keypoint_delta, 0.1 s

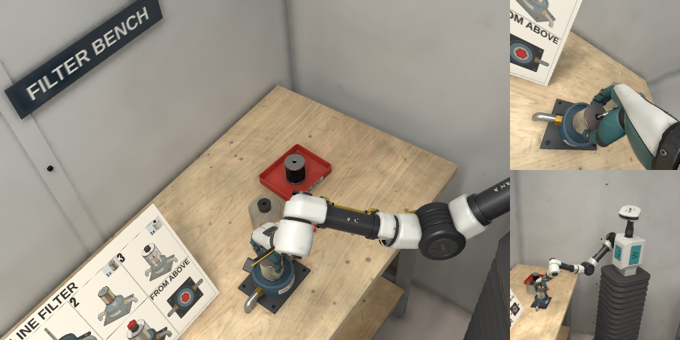R -103 1150 717, 0 100 0, -54 0 84, 48, tips 14 14 124, 24 76 126, 6 78 126, -10 43 56, -22 42 51. Base. Camera 1254, -9 75 65, 99 12 0

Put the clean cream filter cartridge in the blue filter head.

R501489499503500495496500506t500496500i500505500m500505500r500500500l500500500
